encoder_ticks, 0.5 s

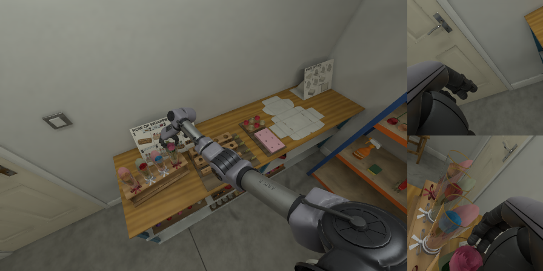R joints 49 11 45 40 -76 -62, 672 -298 313, 1 1 -100, 62 78 1, 38, tips 15 20 124, 23 73 125, 5 73 126, -12 41 59, -27 39 53. L joints 0 22 116 18 -78 10, 476 359 333, 0 0 -100, -100 0 0, 96, tips 15 12 123, 26 -105 124, 5 -106 125, -16 -106 122, -40 -102 103. Torso joints 677. Base. Head -48 52. Camera 210 -56 1024, 41 -46 -79, -74 -67 0
2609,2178,2565,2505,1179,1343,38,15,20,124,23,73,125,5,73,126,-12,41,59,-27,39,53,2053,2298,3365,2252,1165,2157,96,15,12,123,26,-105,124,5,-106,125,-16,-106,122,-40,-102,103,677,0,0,2048,1501,2640

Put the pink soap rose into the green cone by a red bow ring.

2613,2176,2540,2506,1196,1330,23,15,26,124,23,70,125,5,69,124,-12,41,59,-27,39,53,2053,2298,3365,2252,1165,2157,96,15,12,123,26,-105,124,5,-106,125,-16,-106,122,-40,-102,103,677,0,0,2048,1502,2640
